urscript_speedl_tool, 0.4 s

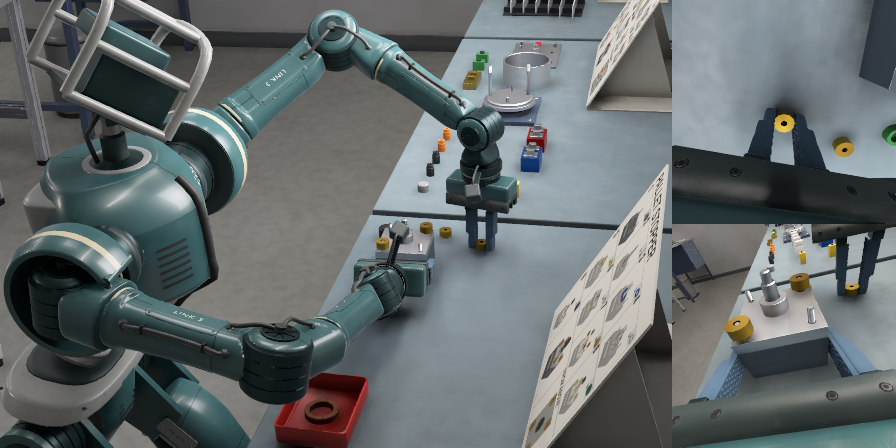R 47 916 1610, 22 29 93, 97 0 -23, 84. L 187 928 1694, 0 100 0, -88 0 48, 20. Base. Camera 943, -3 46 89, 100 7 0

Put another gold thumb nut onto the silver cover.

speedl(in_tool([0.000, 0.000, 0.000, 0.00, 0.00, 0.00]), a=5) # right
rq_move(84) # right
speedl(in_tool([0.000, 0.000, -0.009, 0.00, 0.00, 0.00]), a=5) # left
rq_move(255) # left
set_base([0.000, 0.000, 0.000])
